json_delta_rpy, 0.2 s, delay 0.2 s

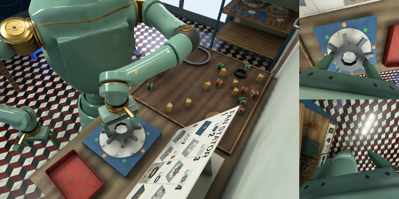R 247 -350 663, 0 0 -100, -50 -87 0, 110. L 484 -49 902, 0 0 -100, 2 -100 0, 85. Base. Camera 863 -155 1491, -57 33 -75, 48 88 1

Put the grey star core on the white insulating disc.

{"left": {"position": {"x": -0.3, "y": -0.6, "z": -2.7}, "grip": 0.69}}
